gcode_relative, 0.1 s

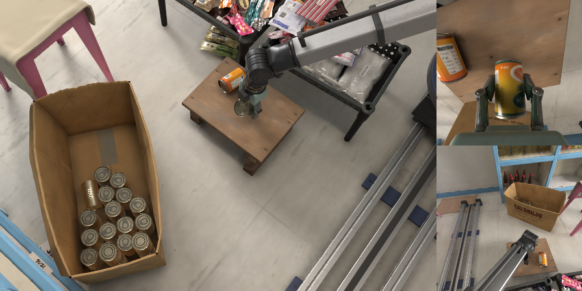R 573 566 201, 1 5 -100, -97 23 0, 52. Base. Camera 235 1184 1484, 24 -33 -92, -77 -63 3

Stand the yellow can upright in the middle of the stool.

G91 G1 X3.1 Y-2.3 Z1.1 A3.3 B-0.9 C0.0 S42.1
